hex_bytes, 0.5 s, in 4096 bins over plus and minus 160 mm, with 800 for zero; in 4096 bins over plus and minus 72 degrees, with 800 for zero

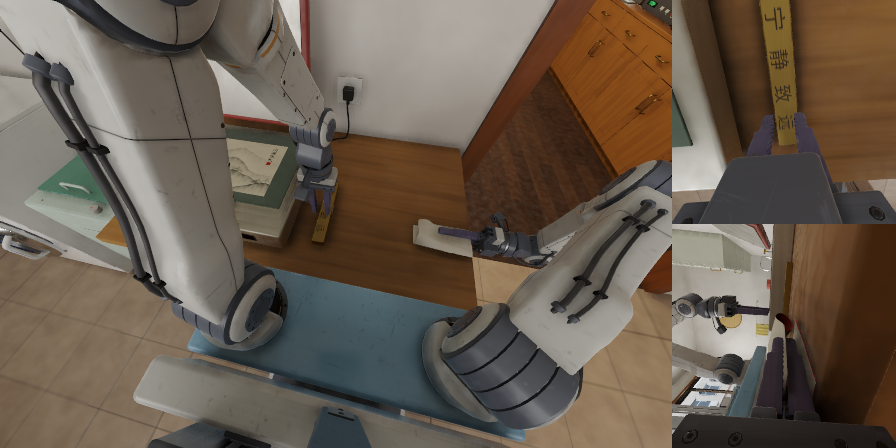R 296 538 314, -98 0 22, 0 100 0, 2. L -39 478 349, 0 100 0, 98 0 -20, 23. Camera 1335, 0 84 53, 100 0 0

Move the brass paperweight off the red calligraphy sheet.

800800800800800800FFF9D67F9A89800800800467
